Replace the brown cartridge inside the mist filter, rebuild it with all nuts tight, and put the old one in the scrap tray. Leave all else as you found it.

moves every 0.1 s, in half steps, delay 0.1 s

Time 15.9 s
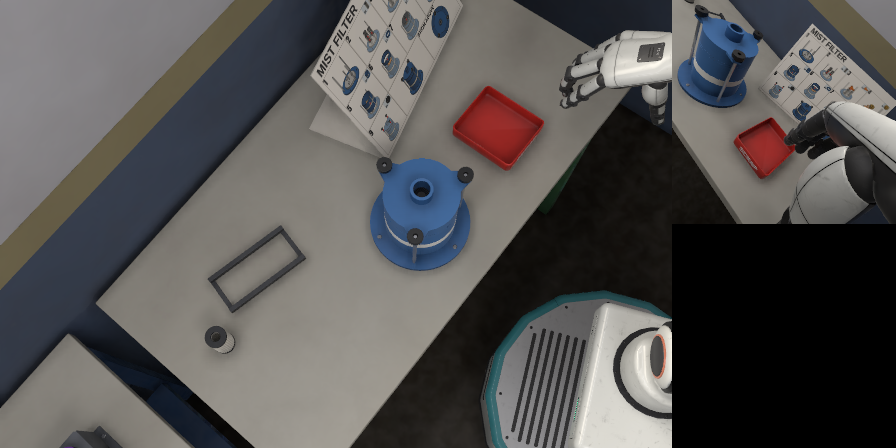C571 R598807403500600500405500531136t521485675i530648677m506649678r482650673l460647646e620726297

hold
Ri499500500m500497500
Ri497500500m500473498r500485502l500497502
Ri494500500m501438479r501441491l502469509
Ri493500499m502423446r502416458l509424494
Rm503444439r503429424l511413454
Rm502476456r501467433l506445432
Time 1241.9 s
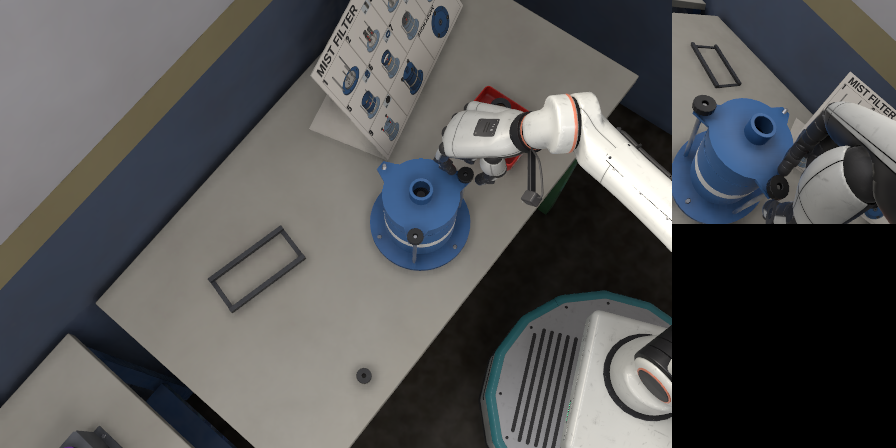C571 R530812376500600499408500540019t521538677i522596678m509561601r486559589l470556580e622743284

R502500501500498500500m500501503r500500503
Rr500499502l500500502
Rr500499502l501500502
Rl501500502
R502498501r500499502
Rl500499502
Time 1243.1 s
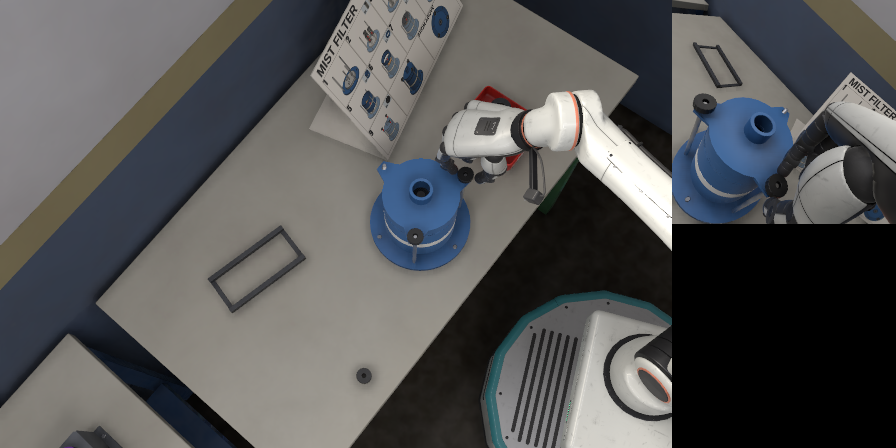C571 R530812376500600500408500538013t521542677i522592679m509562605r486557594l470555585e622743284

Rt500504500i500498499
R500500500t500501500
R500502500t500503499i500493498r500500499l500500499
R501504498t500507498i501489498m500500496r500500496l501501497
R501504498t501511497i502486497l501501496
Rm500500495r500500496l501501496
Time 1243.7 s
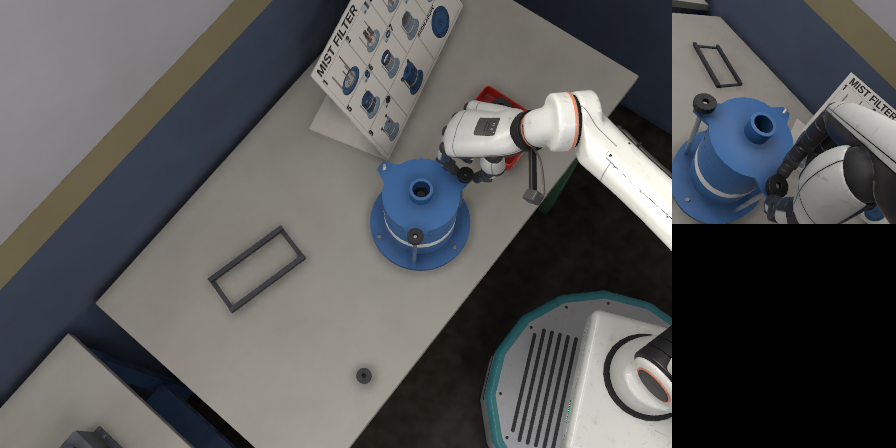C571 R530812376500600500408500538011t521544676i522589678m509562602r486557591l470556582e622743284

Rm500500495r500500496l501501496
R502504499r500500496
Rm500500496r500500496l500501497
Rm500500496r500501496l500501497
hold
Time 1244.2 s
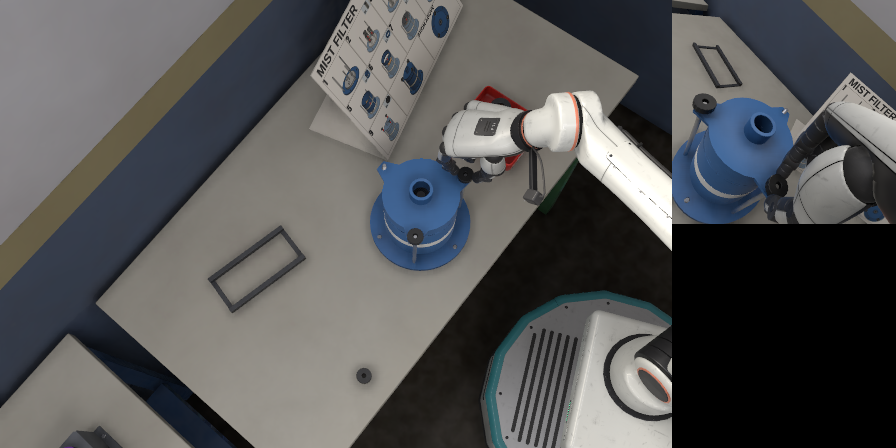C571 R530812376499600500408499538010t521544676i522589678m509563596r486557585l470557577e622743284

R500502500m500500496r499501496l500501497
Rm500500496r499501496l500501497
hold
R502504499m500501497r500502498l500501498
hold
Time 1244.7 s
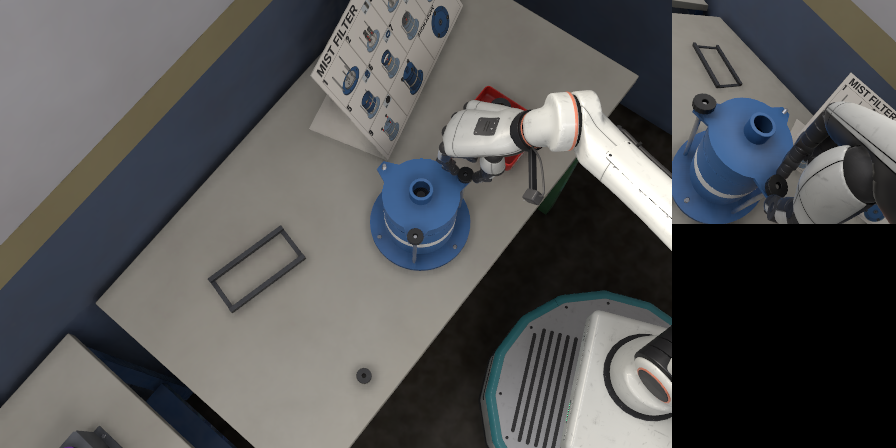C571 R530812376499600500408499538011t521544676i522589678m509563590r486559580l469559572e622743284

hold
Rr499502499
hold
hold
R500502500
hold
hold
R502504499
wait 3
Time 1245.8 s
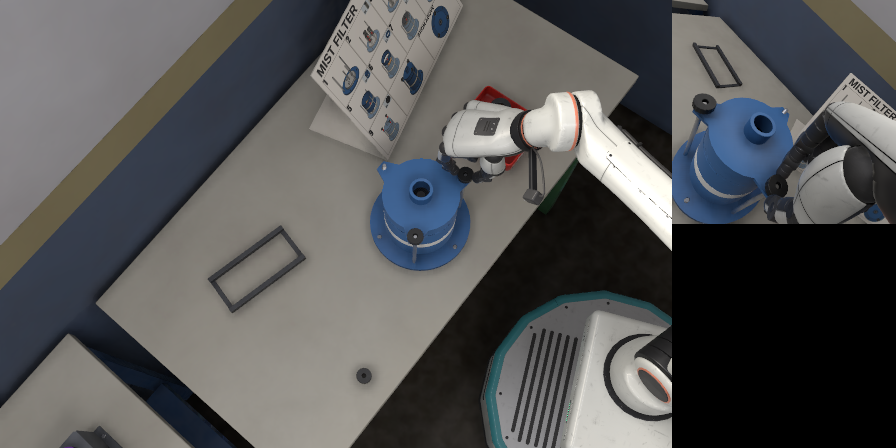C571 R530812376499600500408499538011t521544676i522589678m509564589r485561579l469560572e622743284

R500504500500508500500
R500502500500518500500
R502502501500522500500
R502504501500522500500
R502502501501522498500
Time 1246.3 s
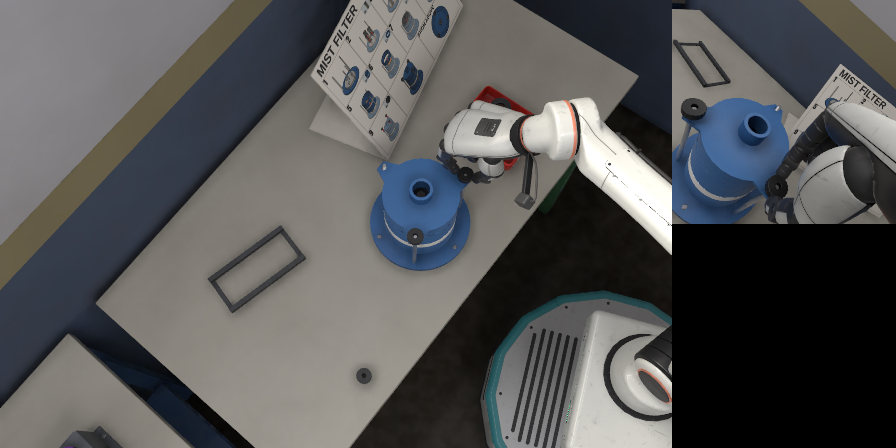C571 R530812376499600499414499551011t519543676i522588678m509564589r485561579l469560572e623744282

R502502501501522498500
R502502501501522498500
R501502498502522499500t506511497
R501504498502522501500
R501502498500522500500
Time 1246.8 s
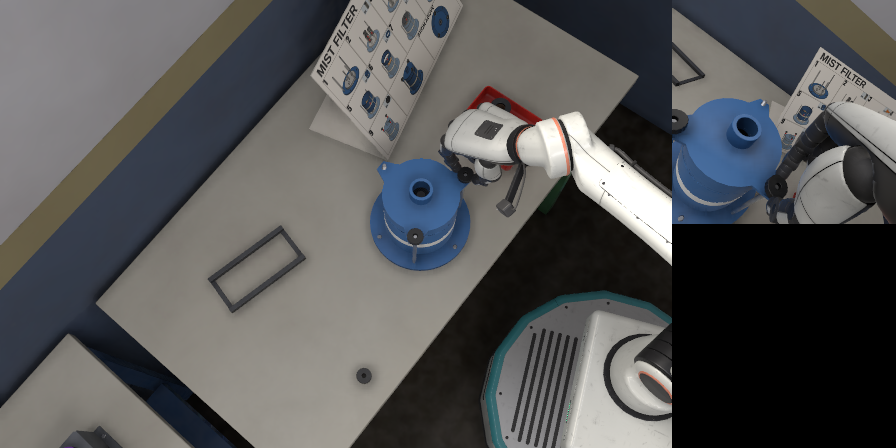C571 R530812376499600500426499568011t518543676i523588678m509564589r485561579l469560572e626744280

R500502500499522498500
R500502500501522498500
R501502498500522500500
R499502498500522500500t508511498i500491498
R500500500500496500500
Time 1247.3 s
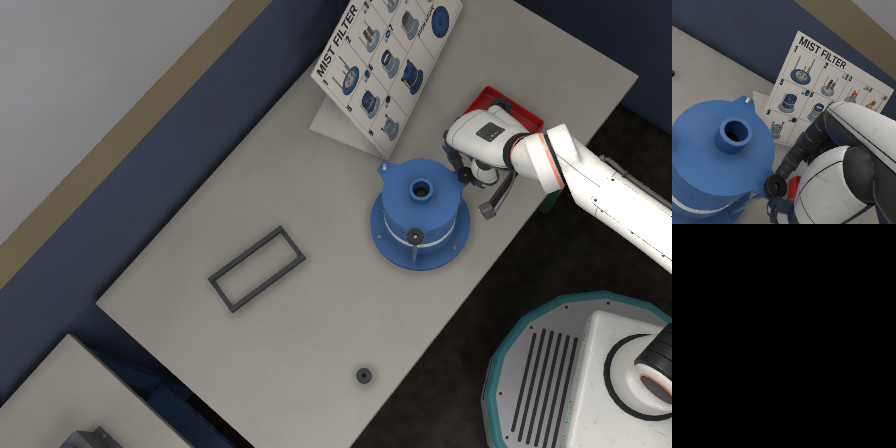C571 R530813377499600500441500581011t517544676i522587678m509564589r485561579l469560572e627744280

Rt510511498i501491497
hold
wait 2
R500500500500500500500t506509498i501493498
Rt502503500i500498500
Rt500499500i500501500
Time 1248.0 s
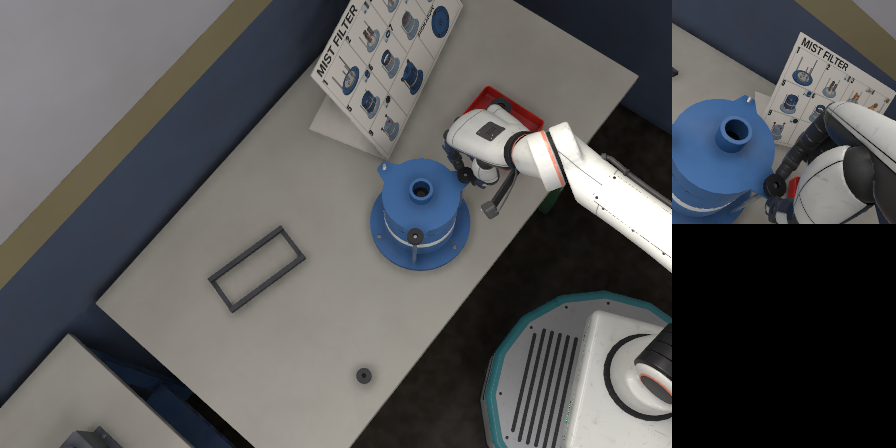C571 R530813377499600500436500577012t519543676i522588678m509564589r485561579l469560572e627744280

Rt500499500i500501500
Rt501498500i500502500
Rt501498500i500502500
Rt501495500i500505500m500499502r500499502l500499502
Rt501496500i499505500m500500503
Rt501498500m500498510r500497508l501497507
Rt501500500m500499508r500498505l501498504
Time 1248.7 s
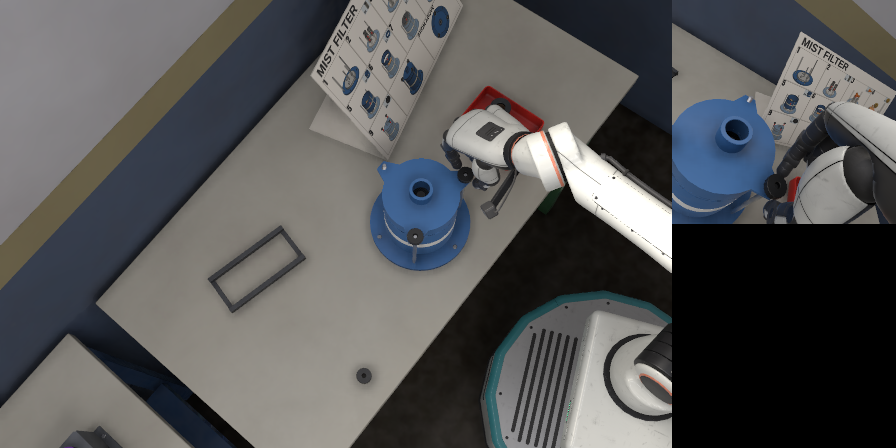C571 R530813377499600500436500577021t520537677i522594678m509563592r486560581l468559574e627744280

Rr501496506l501498508
Rt501500500m499500503r501497505
Rm499500503l501499506
Rm500500503r500500503
Rm500500503
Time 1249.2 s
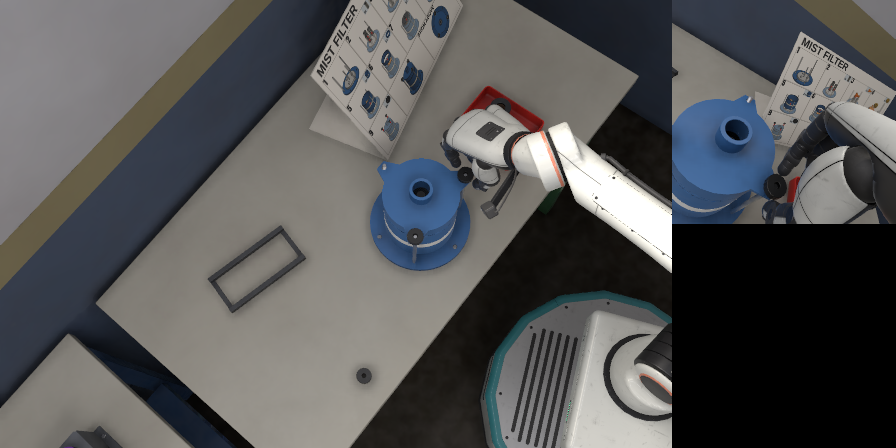C571 R530813377499600500436500577020t521537676i522596678m509561600r487555591l470555584e627744280

Rm500500503r499501502
Rm500500503
Rm500501503r500501502
Rr500501501
hold
R501498498500498500500
R501498498500486500500
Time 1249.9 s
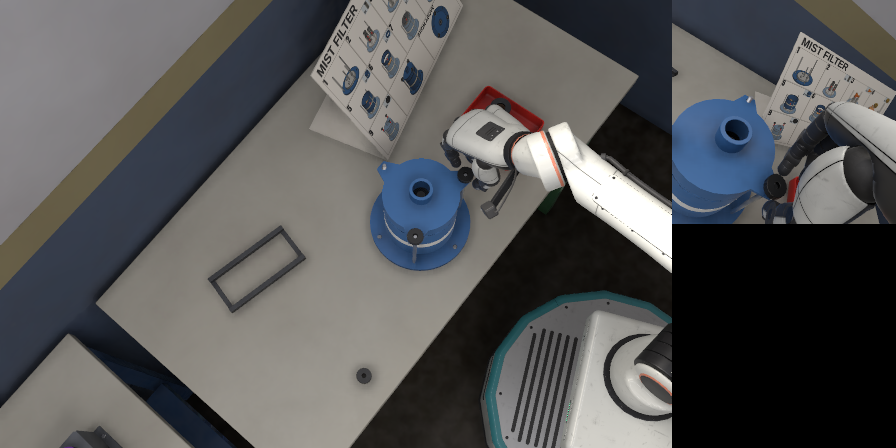C571 R530813377499600500436500577020t521537676i522596678m509562605r486557594l470555585e627744280

R500500500500474500500
R500500500500470500500
R501500498500468500500
R502500499499468502500
R500500500498466501500
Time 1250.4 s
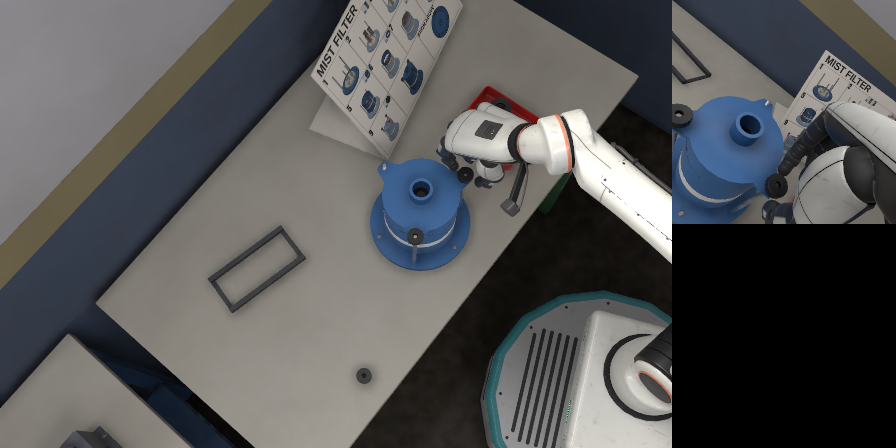C571 R530813376500600500417500556020t521537676i522596678m509562605r486557594l470555585e624744281

R500498500498458501500
R499500498498452501500
R501500498500502500500
hold
hold
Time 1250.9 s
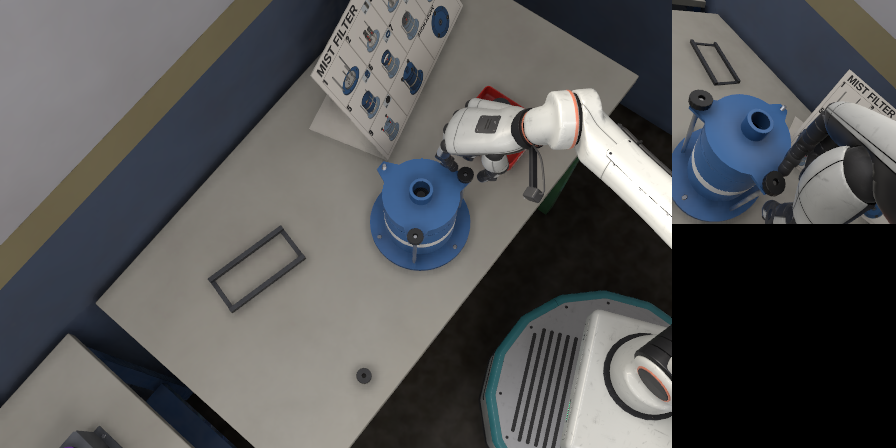C571 R531813377500600500410500543020t521537676i521596678m509562605r486557594l470555585e622743283

hold
hold
R499498498500516500500
R499500498500532500500
R501500498500538500500
R501500498500538500500
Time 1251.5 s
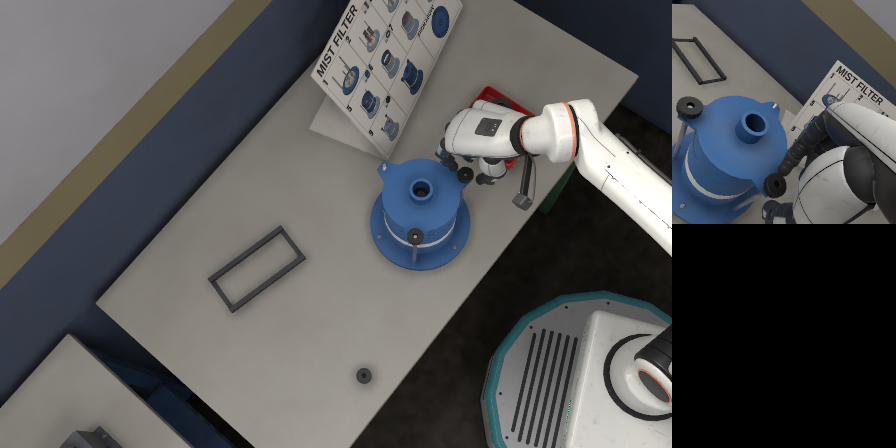C571 R530813377500600500417500556020t521537676i522595678m509562605r486557594l470555585e624744281

R500498500502538501500
R500498500502536499500
R500498500502522499500
hold
R500500500500500500500
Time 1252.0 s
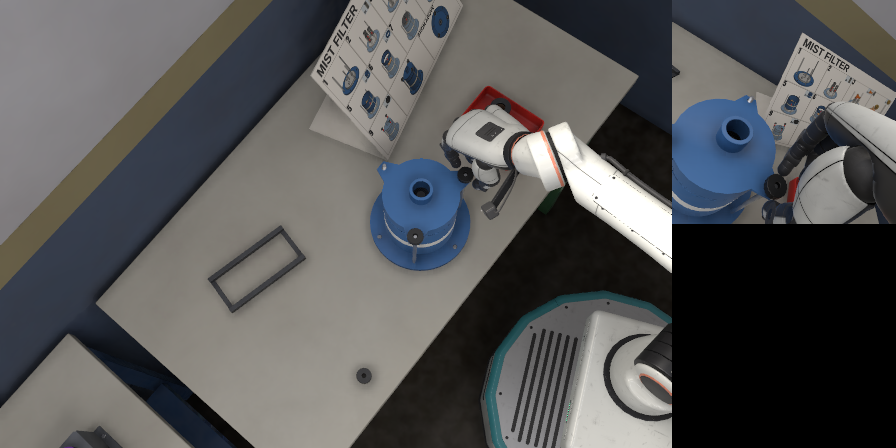C571 R530813377500600500437500577020t521537676i522595678m509562605r486557594l470555585e627744280

hold
hold
Rt500502500i500497500
Rt500505500i500495500
Ri500495500
Rt500504500i500495500
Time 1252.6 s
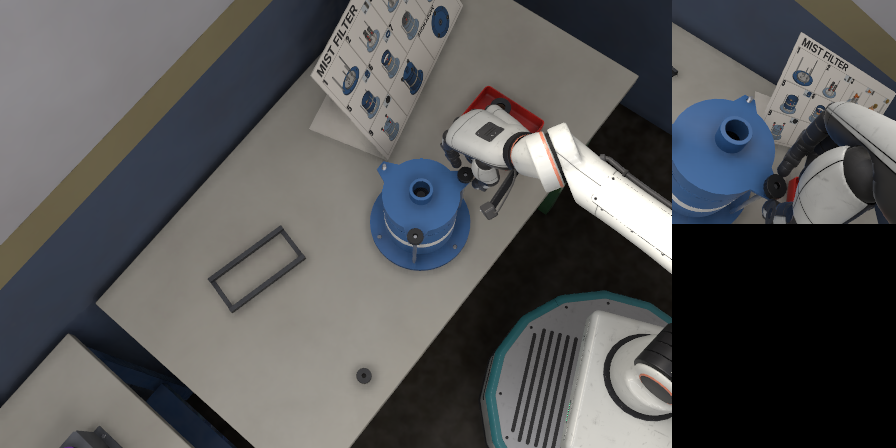C571 R530813377500600500436500577016t521540677i522592678m509562605r486557594l470555585e627744280

Rt500499500i500494500
Ri500494500
Rt500501500i500498500
Rt501511498i502491497m500500498r500501498l500500498
R502502499t502520495i503482494m500499495r500500496l501500496
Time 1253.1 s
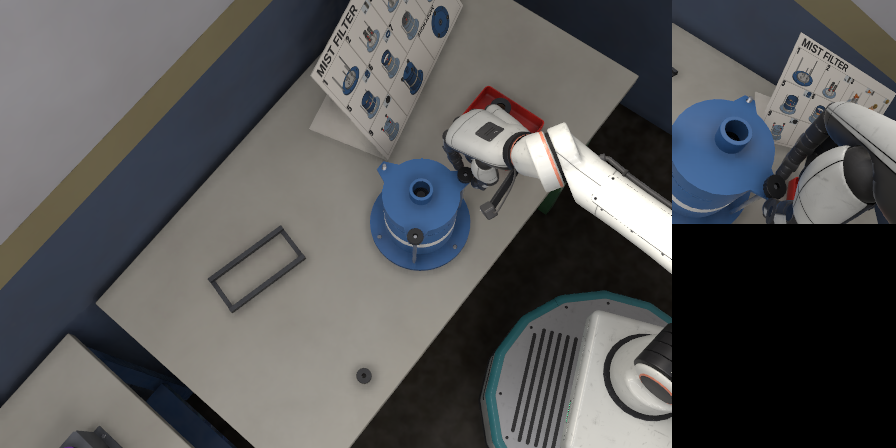C571 R530813377500600500436500577013t521541677i522587679m509562605r486557593l470555584e627744280

R501504498t502526492i504476491r500500496
Rm500500495r500500496l501501496
R500504500t502525492i504476491m500500495r500500496l501501496
Rr500501496
Rm500500496r500501496l500501497
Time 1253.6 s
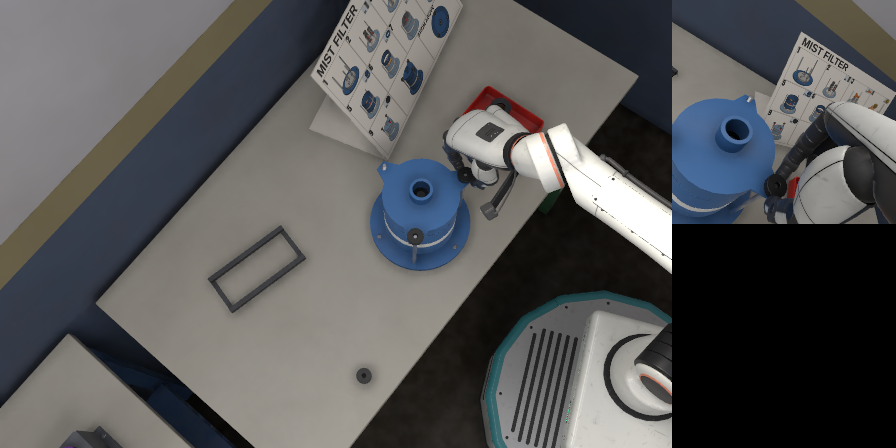C571 R530813377500600500436499577010t521543676i522586678m509562597r486557586l471556578e627744280

Rm500500496r500501496l500501497
R501502498
Rm500500496r499501496l500501497
hold
Rm500501497r499502498l500501498
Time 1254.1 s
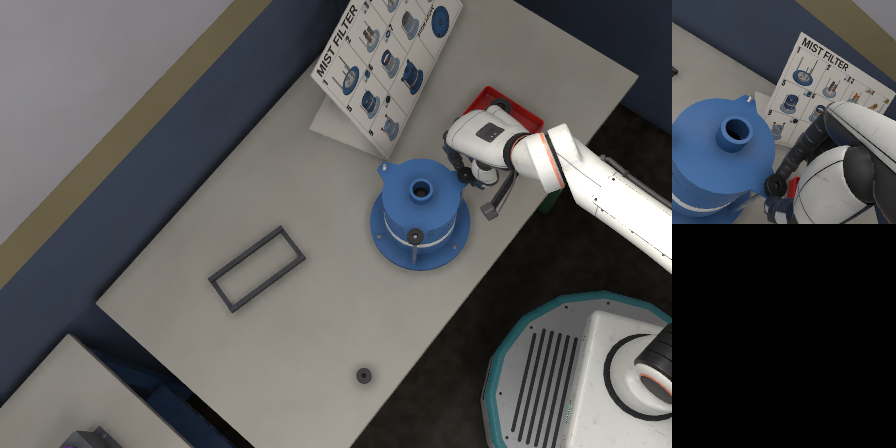C571 R530813377500600500436499577010t521543676i522586678m510562592r486558581l469558573e627744280

R500504500
Rm500502498r500502499l500501499
hold
R500502500
hold
hold
hold
R500504500
hold
hold
hold
R500502500
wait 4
R501504498500506500500
R501504498500514500500
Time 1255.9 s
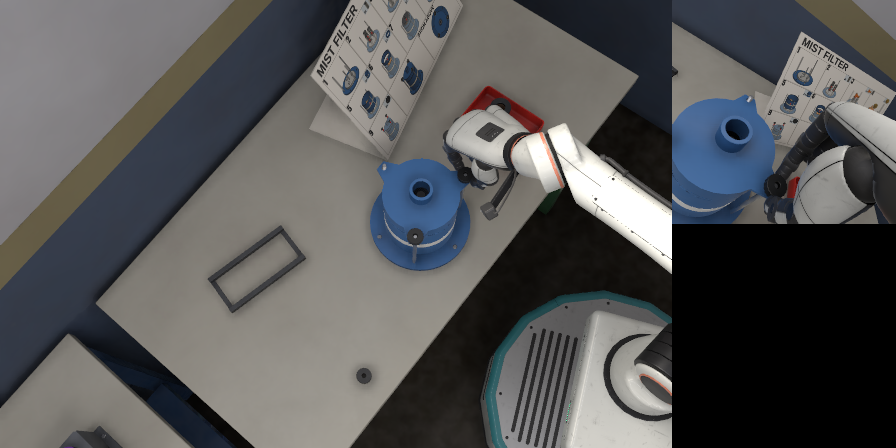C571 R530813377500600500438499578011t521543676i522586678m510564589r486560580l469559572e627744280

R500502500499518498500
R502502501499520498500
R502504499500522500500
R502504499500522500500
R500504500501522498500t506524493r500501499
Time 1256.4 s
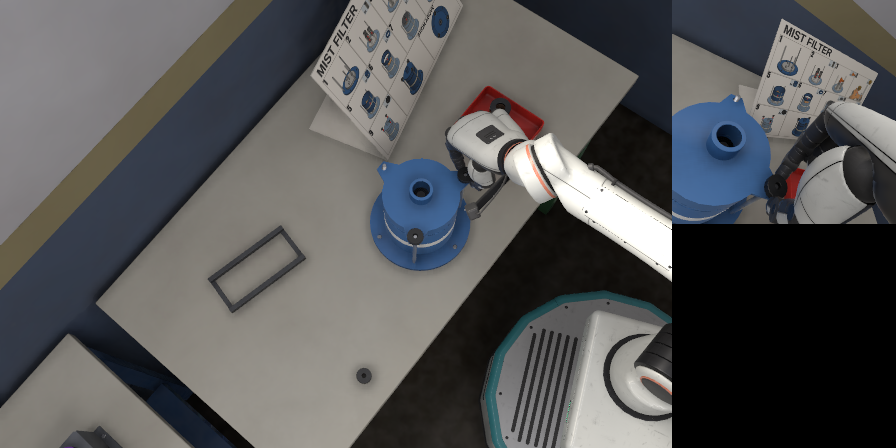C571 R530813377499600500454500589011t518544676i523586678m510564589r486560580l469559572e627744281

R500502500501522498500
R502504499500522500500
R501504498500522500500t509524493
R498502499499522498500
R500504500499522498500
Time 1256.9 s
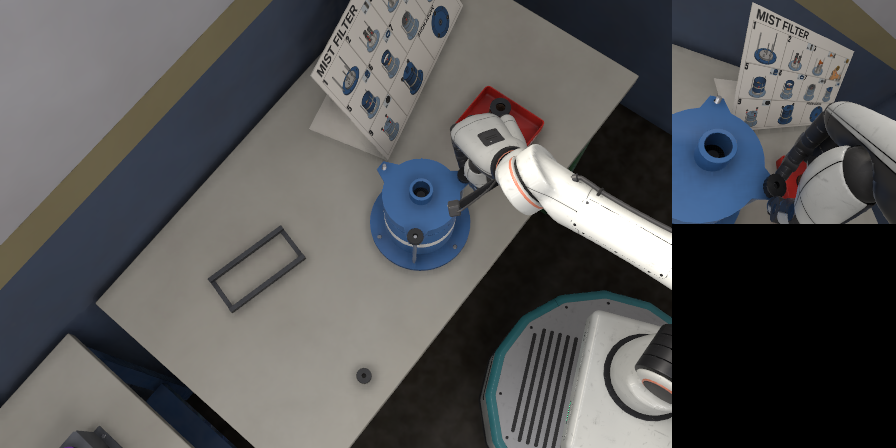C571 R531813377500600500473500596009t517544676i523585677m510564589r486561579l469559572e626744283

R500504500500522500500
R499502498500522500500
R501502498500522500500t510524493
R501504498500522500500
R499504498499522498500
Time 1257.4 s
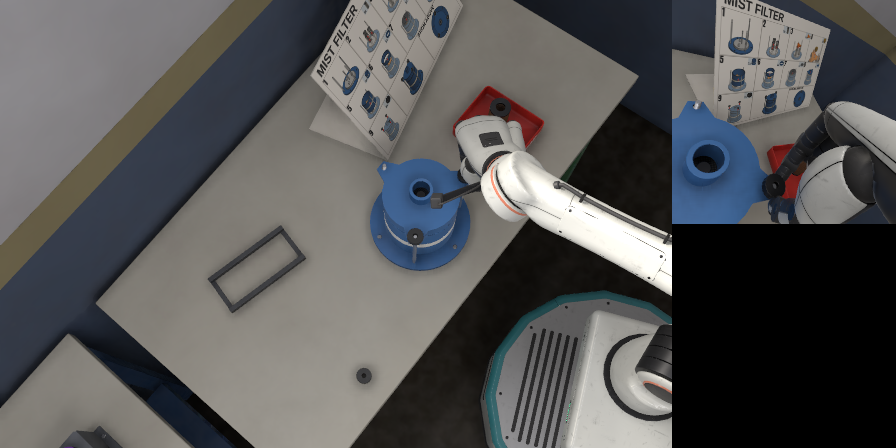C571 R531813377499600500493500600008t516545676i523585677m510564589r486561579l469559572e624744285

R500504500499522498500t512523493
R500504500500522500500
R501504498500522500500
R498502499500522500500t512522493i503481493
R496502501501522498500
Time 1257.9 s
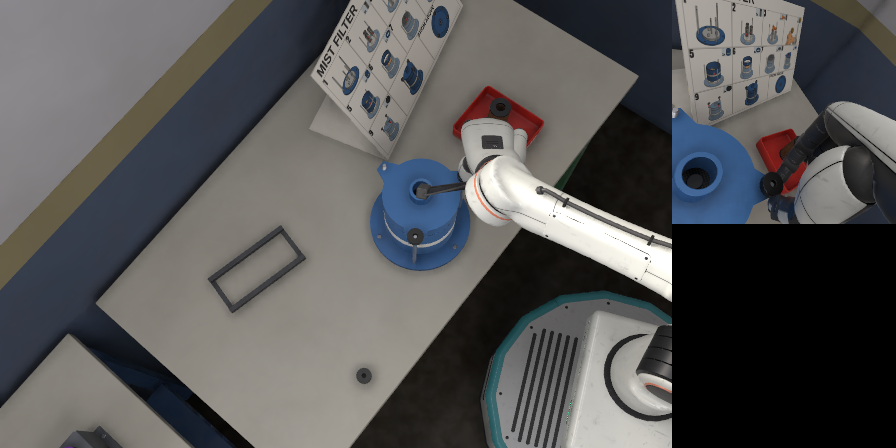C571 R532813377500600500513500599005t518547675i523582677m510564589r486561579l469559572e621743287

R498502501501522498500
R497502503500522500500
R495502503500518500500
hold
Rt513521493i502484494
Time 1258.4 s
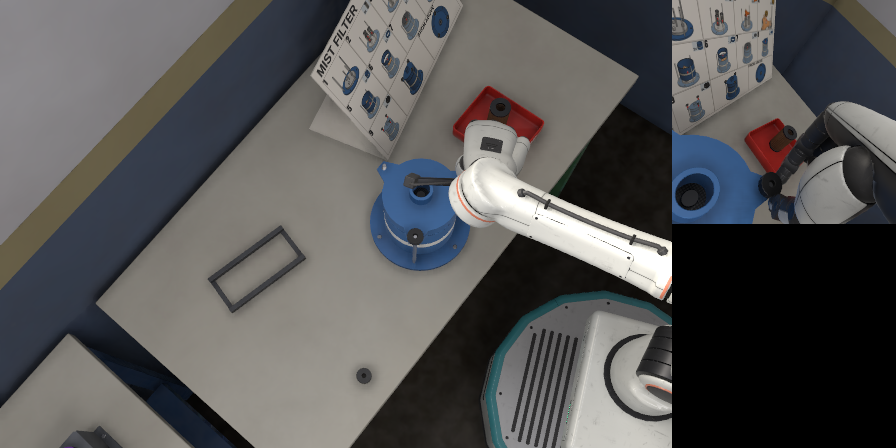C571 R533813377500600500528500596003t517548675i523581676m510564589r486561579l469559572e617743290

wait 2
R494502505t507510497i501492497
Rt500499500i500499500
Rt500499500i500501500
Rt501499500i500502500
Rt502499500i500502500
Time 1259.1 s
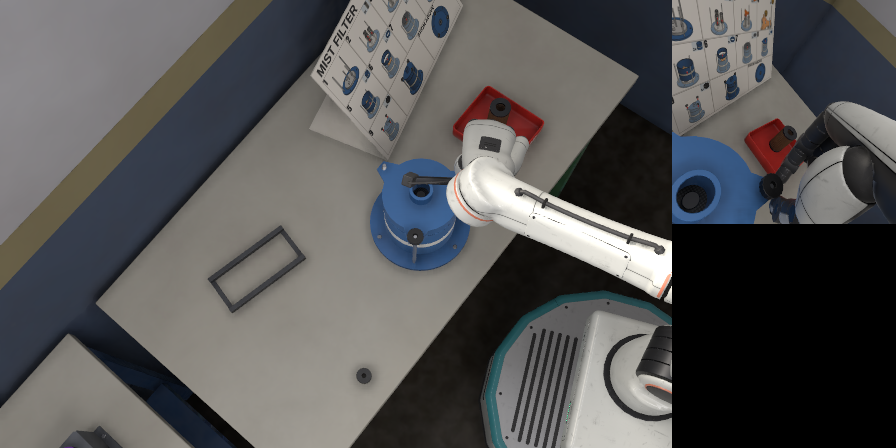C571 R532814377500600500528500596007t514545675i523583677m510564589r486561579l469559572e617743290

Rt503498500i500503500
Rt505493501i499509501m500497504r500498505l501498504
Rt508492502i499510501m500499505l500498504
Rt508492502i499508501m499498511r500497510l501497508
Rt505495501m499501507l500499505
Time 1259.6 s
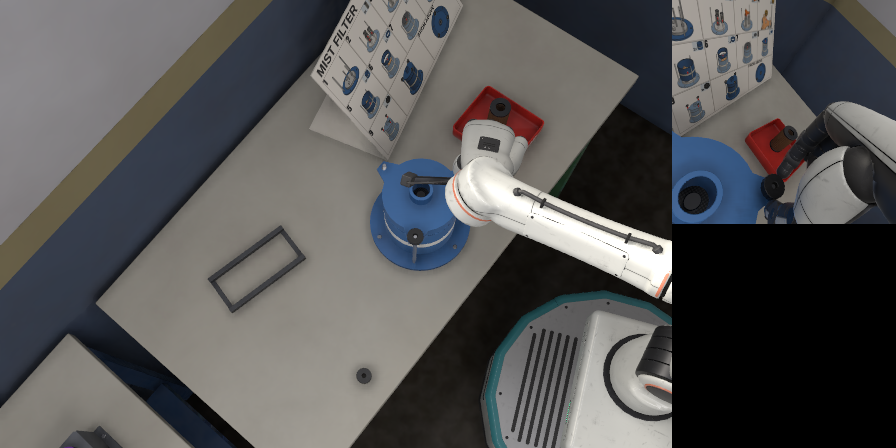C571 R532814377500600500528500596020t521537676i522593678m510562595r486559585l469557577e616743290

Rt501499500i499502500m499500504r500500505l501499503
Rt500501500m500500503r500500503l500500502
Rm500500503r500500503l501500502
Rm500500503l500500502
Rt499502500m500500503r500499502l500500502
Rm500500503l500500502
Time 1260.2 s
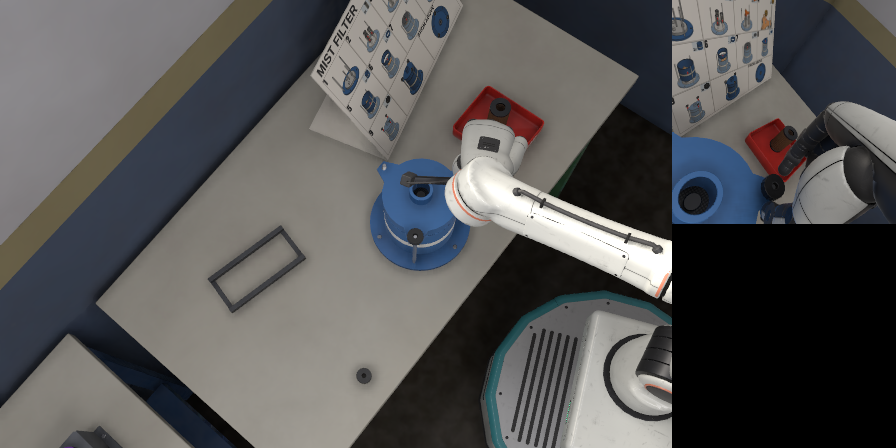C571 R532814377500600500528500596022t522536677i521596678m509561603r486557593l469556583e616743290

Rt499502500m500500503
Rl501499501
Rl501499501
Rt500501500
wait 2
R501490498t500498499i500502500
R501482498t500497499
R501478498t500498500
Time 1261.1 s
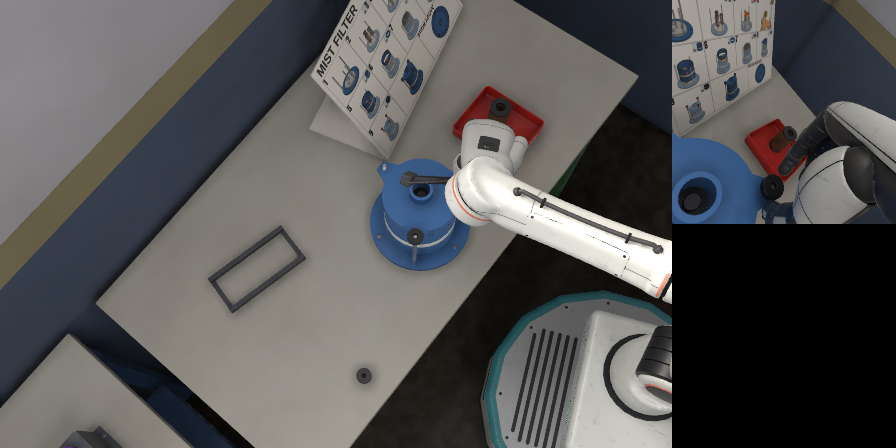C571 R532812377500600500528500596022t521536676i521598678m509562605r486557594l470555584e617743290

R501480498
R502480501
R502480501
R502486501
hold
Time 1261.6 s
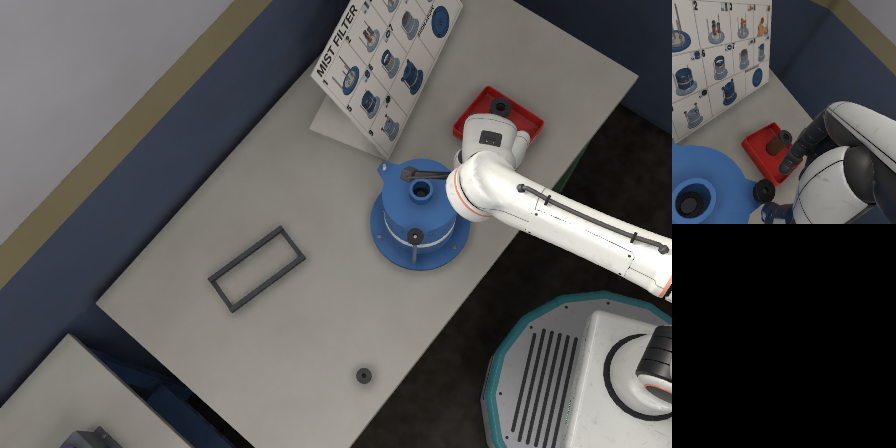C571 R532807377500600500528500596023t521535677i521598678m509562605r486557594l470555584e617743290

hold
R502498499
R502494499
R500488500
R500482500
R501476498500494500500
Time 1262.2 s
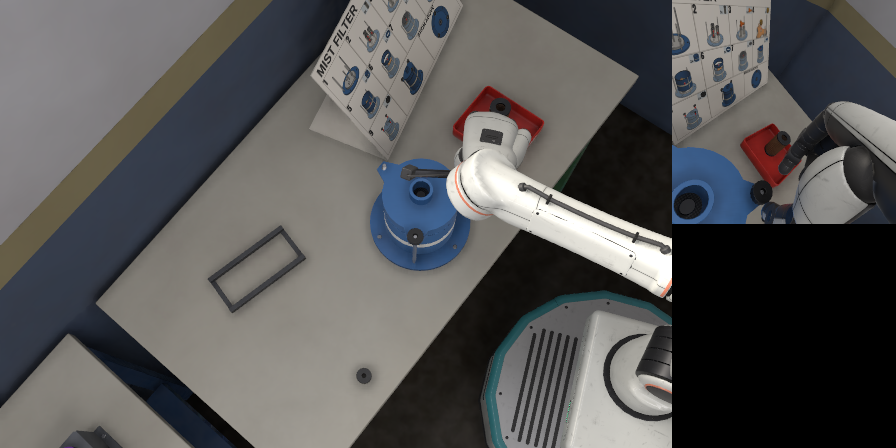C571 R532805377500600500528500596023t521535677i521598678m509562605r486557594l470555584e617743290

R499470496500488500500
R496470486500480500500
R489476474500472500500
R482488463500466500500
R479498458499464502500
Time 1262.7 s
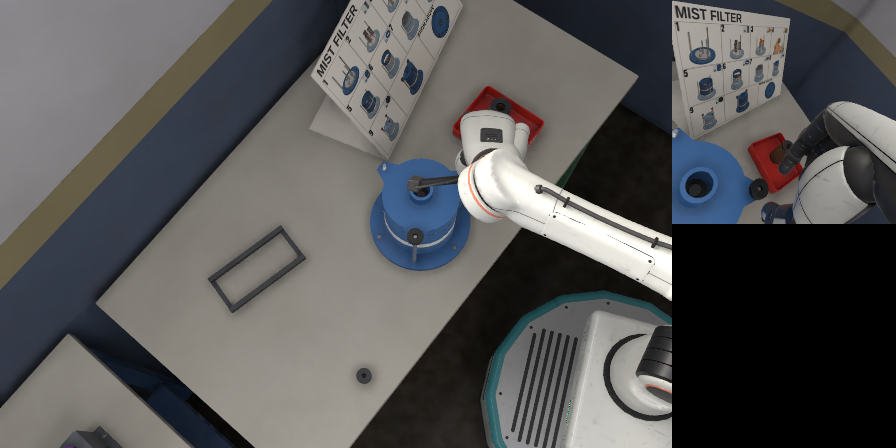C571 R529799371501600501507499600023t521535677i521598678m509562605r486557594l470555584e622743287

R480500456499464502500
R480498456499466502500
R478498456499464502500
R477500458499464502500
R478498456499464502500
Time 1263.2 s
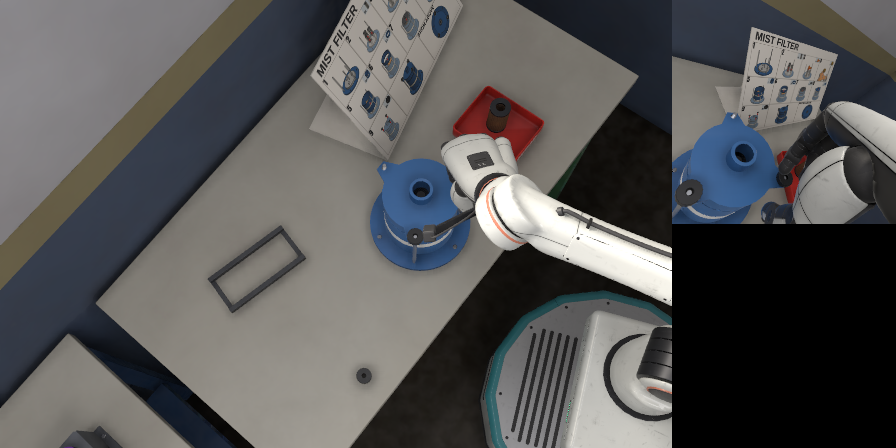C571 R523799359501600501473499596023t521535677i521598678m509562605r486557594l470555584e630744283

R476500455498464501500
R476500455498464501500
R474500455499464502500
R474500455499464502500
R473500457498464501500
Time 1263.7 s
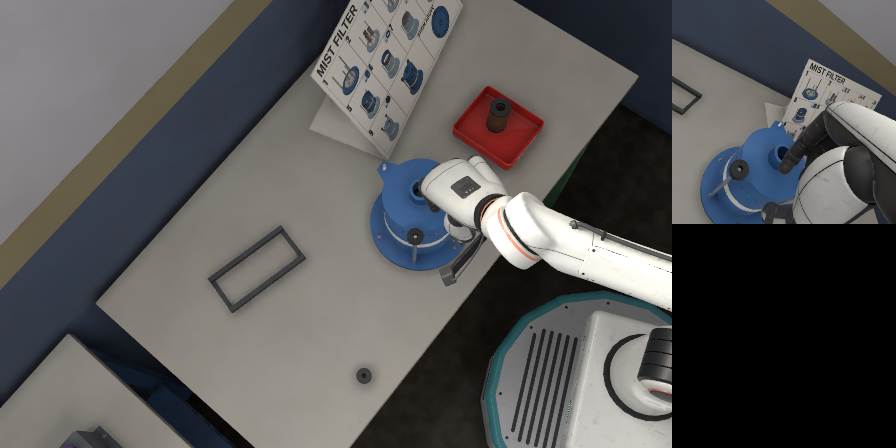C571 R516799347501600502442499581023t521535677i521598678m509562605r486557594l470555584e635745282

R476500455498464501500
R478498454497464503500
R478498454497464503500
R478498456498464501500
R478500456498464501500
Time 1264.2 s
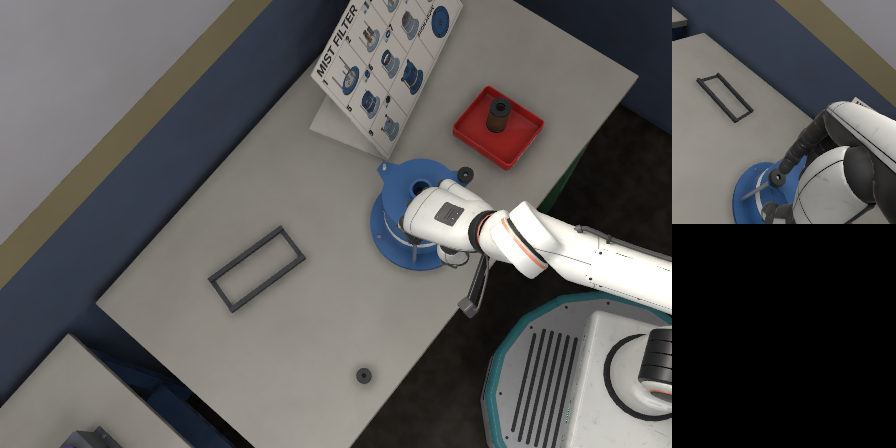C571 R510798334501600501417500556023t521535677i521598678m509562605r486557594l470555584e636745282

R478502456498464501500
R477506458498464501500
R475508457498466501500
R475510459498466501500
R475514459498464501500
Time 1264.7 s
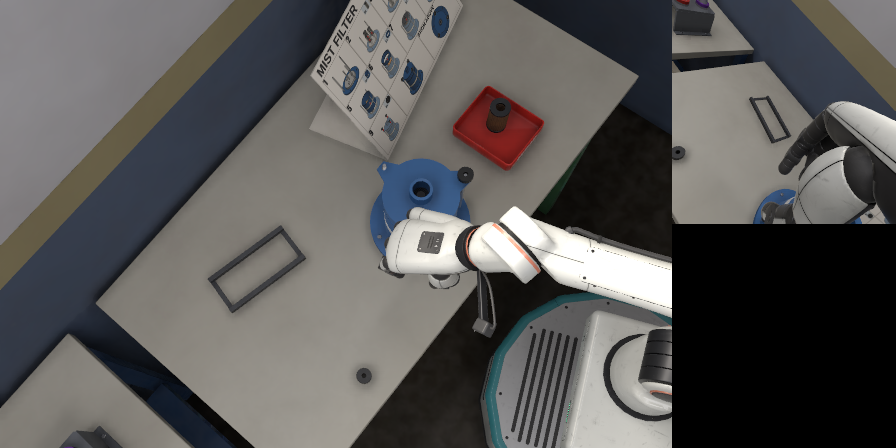C571 R503800322501600502403500525023t521535677i521598678m509562605r486557594l470555584e634745283

R475518463498464501500
R475520465498464501500
R473524465498464501500
R475526465498464501500
R477528466496464501500
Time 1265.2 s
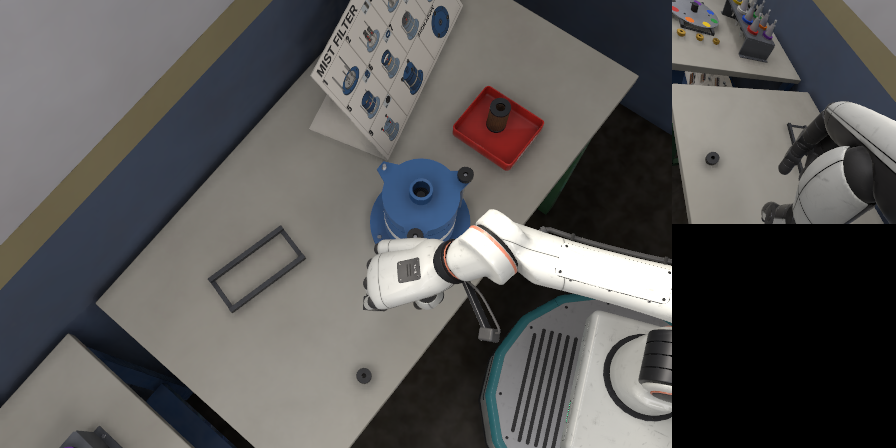C571 R496806311500600502400500490023t521535677i521598678m509562605r486557594l470555584e626744286

R476528468496466501500
R474528467498466501500
R474528467498464501500
R476526468498464499500
R474528469498466499500
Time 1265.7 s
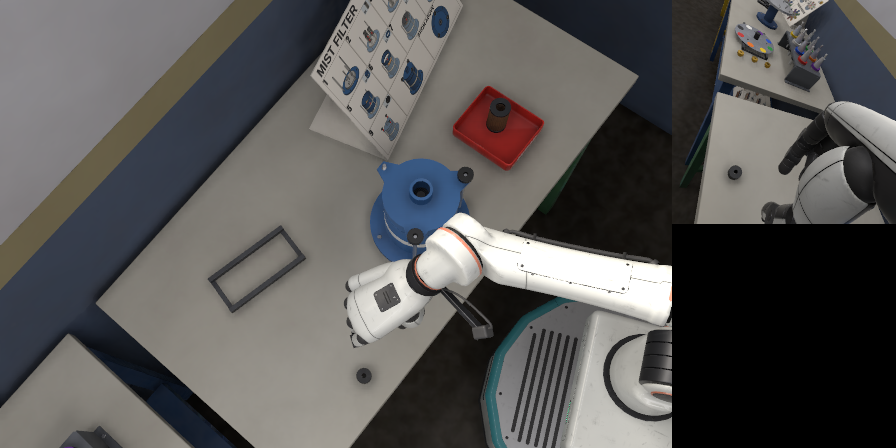C571 R490813302500600501410501457023t521535677i521598678m509562605r486557594l470555584e615743290

R472528469498476501500
R474530467498488501500
R478528468
R479530471
R482536476
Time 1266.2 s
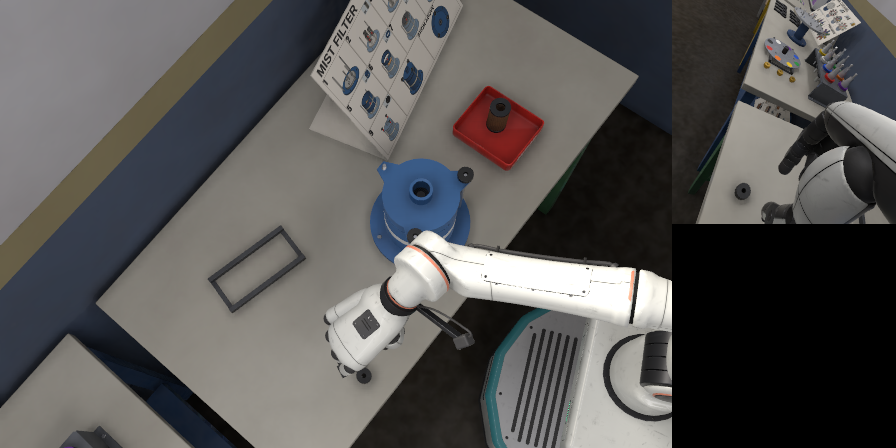C571 R482822293500600501415500447023t521535677i521598678m509562605r486557594l470555584e607744292

R485542481
R490544485
R495544488
R499528496
hold
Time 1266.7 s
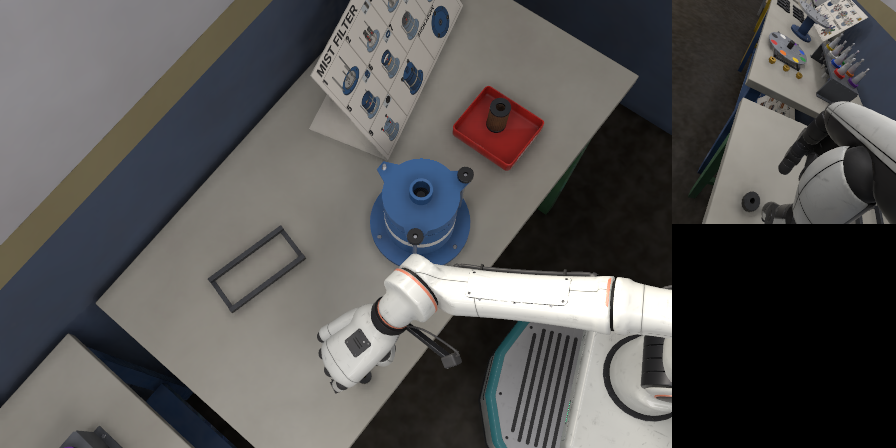C571 R479833289500600501415500447023t521535677i521598678m509562605r486557594l470555584e603745292

hold
hold
R500520500
R501542498
R501552498
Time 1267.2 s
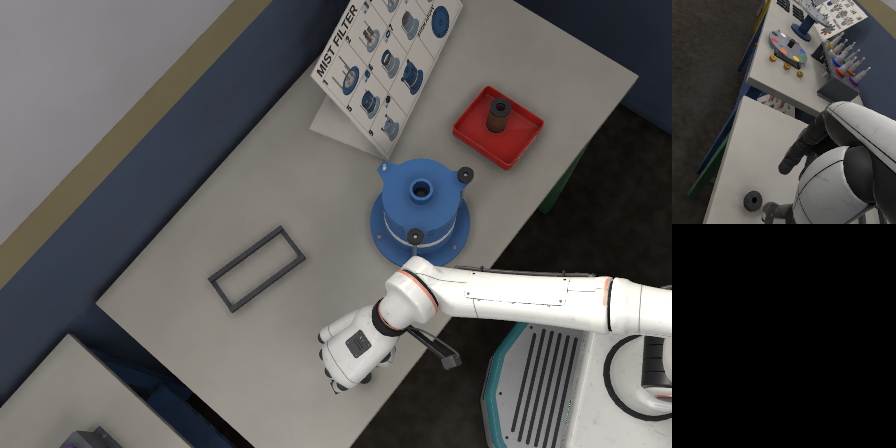C571 R479837289500600500415500447023t521535677i521598678m509562605r486557594l470555584e602745292

R502548499
R502546501
R502544501
R502538501
R502530501
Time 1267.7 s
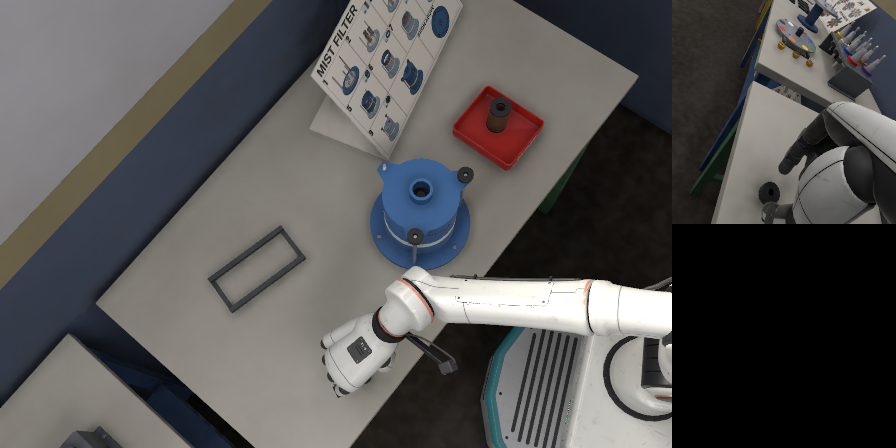C571 R479850289500600500415500447023t521535677i521598678m509562605r486557594l470555584e597746293

R502522501
R502516501
R504512501
R502506501
hold
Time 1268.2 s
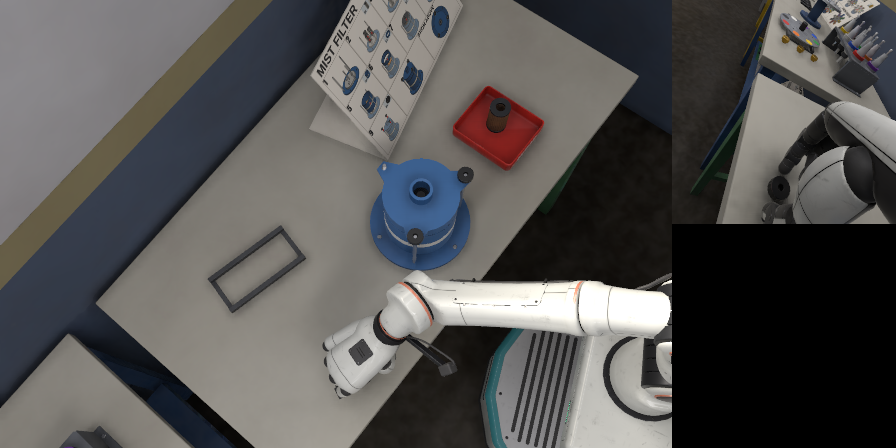C571 R479855289500600500415500447023t521535677i521598678m509562605r486557594l470555584e595746293

R502498501
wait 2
R501498502t500503500i500498500
Rt500505500i500496500
Rt500505500i500496500
Rt500505500i500496500
Rt500504500i500496500
